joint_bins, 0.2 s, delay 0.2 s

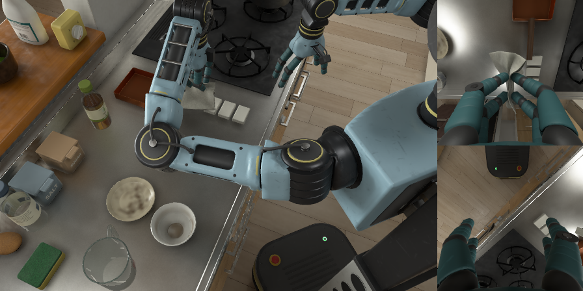R joints 97 13 -84 95 98 -97 -7, 410 25 205, 0 0 -100, 0 100 0, 112, tips 19 -66 131, 19 66 131, -19 66 131, -19 -66 131. L joints 72 57 -51 101 -96 115 -6, 471 303 215, 0 0 -100, 70 -71 0, 2, tips 19 9 131, 19 -10 132, -19 -9 132, -19 10 131. Torso joints 708. Camera -155 494 895, 51 -21 -83, -37 -93 0

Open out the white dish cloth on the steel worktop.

128 128 128 128 128 128 128 255 128 128 128 128 128 128 128 128 128 128 128 128 128 128 128 128 128 128 128 1 128 128 128 128 128 128 128 128 128 128 128 128 128
